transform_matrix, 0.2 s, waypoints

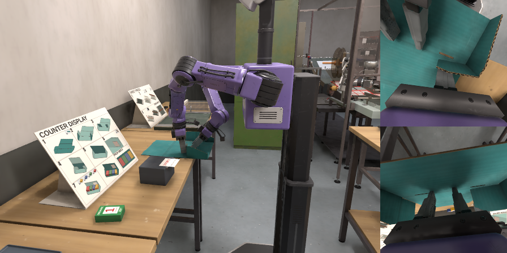R 377 -141 901, 66 1 -75, -1 100 0, 41. L 421 -52 902, -12 -2 -99, -16 99 0, 0. Base. Camera 178 1159 1374, 16 -95 -27, -99 -16 -3
right matrix: -0.753 -0.009 0.658 0.377 -0.007 1.000 0.006 -0.141 -0.658 0.000 -0.753 0.901; gripper: 0.041
left matrix: -0.979 -0.161 -0.122 0.421 -0.160 0.987 -0.015 -0.052 0.123 0.005 -0.992 0.902; gripper: 0.000
base: 0.000 0.000 0.000

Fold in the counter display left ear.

right matrix: -0.765 -0.008 0.644 0.377 -0.004 1.000 0.008 -0.141 -0.644 0.004 -0.765 0.893
left matrix: -0.992 -0.022 -0.123 0.414 -0.022 1.000 0.002 -0.055 0.123 0.005 -0.992 0.901
